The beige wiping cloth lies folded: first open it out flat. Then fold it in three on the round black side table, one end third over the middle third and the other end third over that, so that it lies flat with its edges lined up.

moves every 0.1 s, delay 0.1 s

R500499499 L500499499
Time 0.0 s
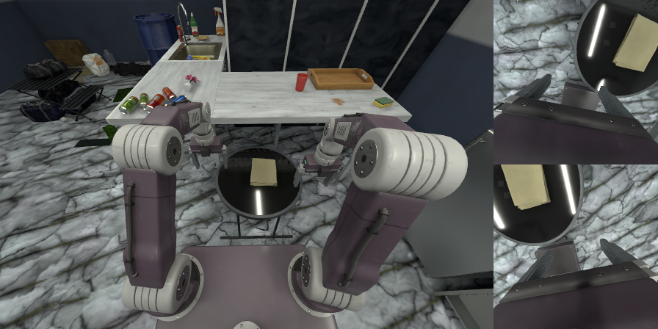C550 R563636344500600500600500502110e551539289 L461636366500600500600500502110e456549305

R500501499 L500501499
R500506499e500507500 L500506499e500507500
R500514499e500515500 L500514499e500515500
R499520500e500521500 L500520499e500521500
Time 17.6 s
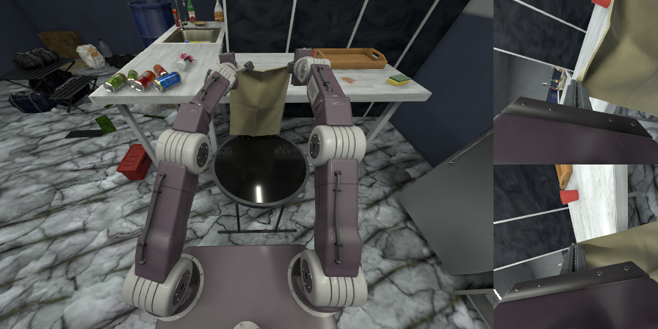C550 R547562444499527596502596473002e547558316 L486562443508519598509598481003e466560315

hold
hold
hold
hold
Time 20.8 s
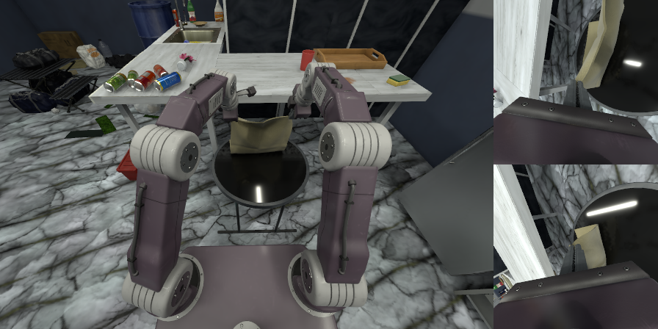C550 R548602406500585552502552415002e547548306 L487601404506581558504558419003e464549303

R500541462479500500500 L501542461478500502500
R500544460480500500500 L500545460479500502500
R501546460482500500500 L500546460479500502500
R501546460484500500500 L500547460480500502500
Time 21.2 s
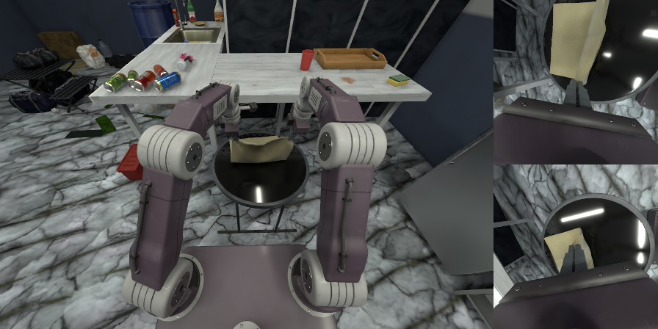C550 R548617392500596530502530404002e547550308 L487617391504593536503536407003e466551305

R501546462485500500500 L501547461481500502500
R501546462486500500500 L500547462483500502500
R500545463488500500500 L500545462485500502500
R500542463491500500500 L500542463489500502500
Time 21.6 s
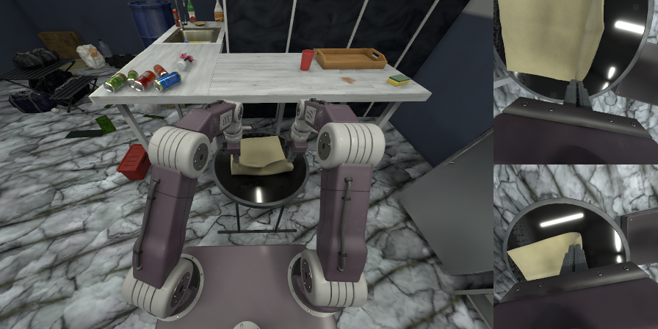C550 R548639375500600507502507400002e547551309 L488639373501600509503508400003e467554308

R500537465495500500500 L500537465493500501500
R500531469 L500532469
R500527473499500500500 L500527473
R500524474 L500524474
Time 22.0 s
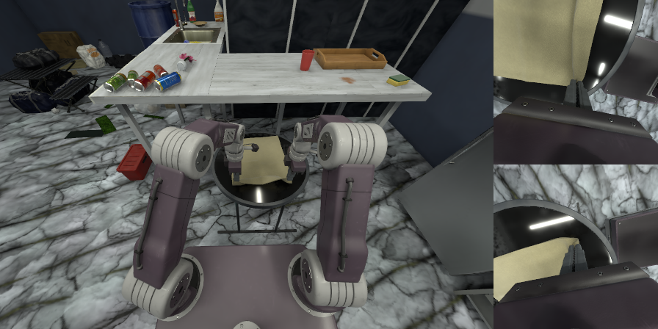C550 R549654361500600501502501400002e547550309 L488654360500600500503500400003e469554308

R501520474499500499517 L501520474500501500515
R500511477 L500511476
R500503480500500500538 L500503480500500500540
R500499484 L500499484499500500540
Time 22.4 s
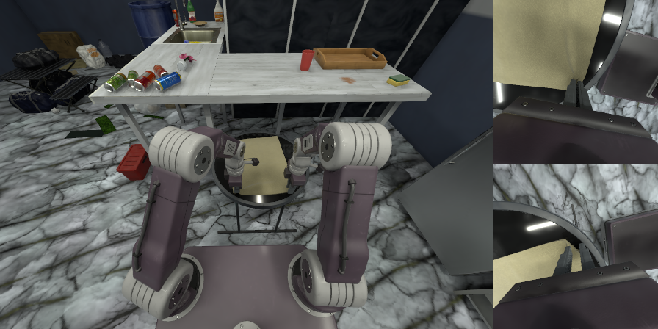C550 R549661352500600500502500400034e547549307 L488661350500600501502501400018e470552305

R500497487500500500508 L500497487499500500522
R500491491 L500492491
R500484493 L500485494
R500475496 L500475496
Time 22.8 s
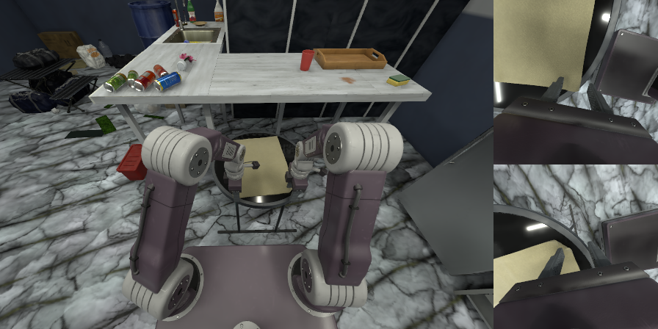C550 R549659347500600500502500400056e547546303 L488659345500600500502500400056e470549302

R499470498 L500470497
R499479499 L500478498
R500491499
hold
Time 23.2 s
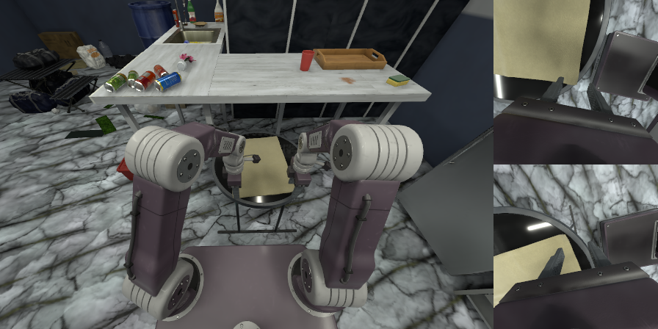C550 R549650346500600500502500400056e547542297 L488650345500600500502500400056e468545297

hold
hold
R503511507500497500497 L498510500500497500497
R506522515500494500496 L497522500500494500496
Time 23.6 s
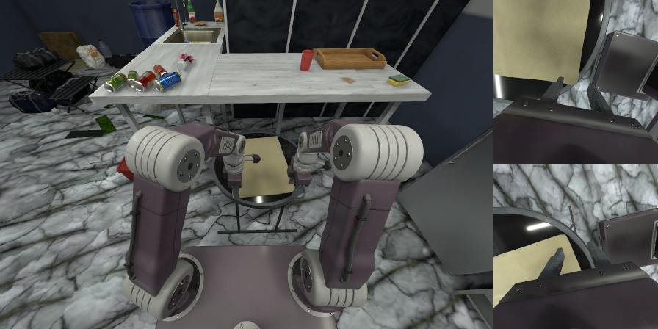C550 R549650347500600500502500400056e547542297 L488650345500600500503500400056e468545297

R507528518500493500500 L497529501500494500500
R506527515501494500500 L498527501500495500500
R503521508 L499520499501497500500
R501513503501499500491 L499513499501498500491
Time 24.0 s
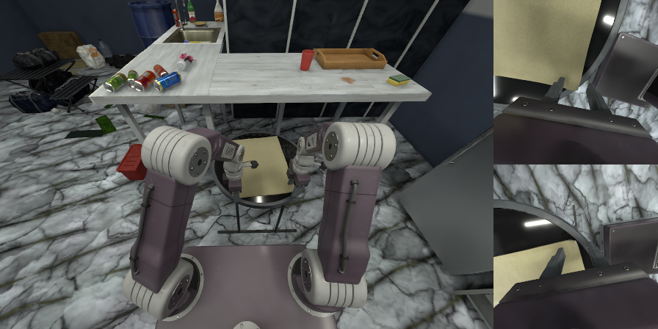C550 R552660352500600499511499401052e549549307 L487660345500600499510499401052e469549302

R500505502 L499506501
R499501503500500500483 L499501504500500499483
R499502506 L499501507
R499501508500500499490 L499501508500500500490
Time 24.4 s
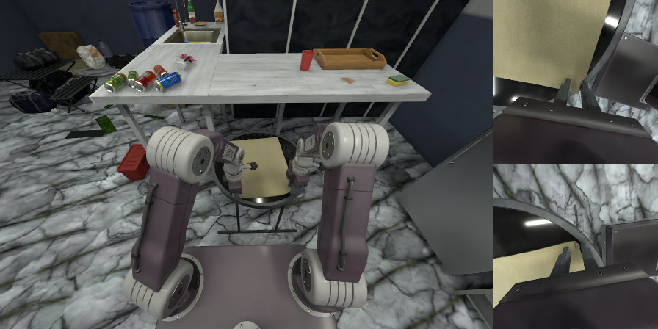C550 R552664355500600500512500401026e549551310 L487664347500600500512500401026e470551304

R499501509500500500490 L499500509500500500490
R499501509500500500492 L499500509500500500492
R499501507500500500492 L499501508500500500492
R499501505 L499501505
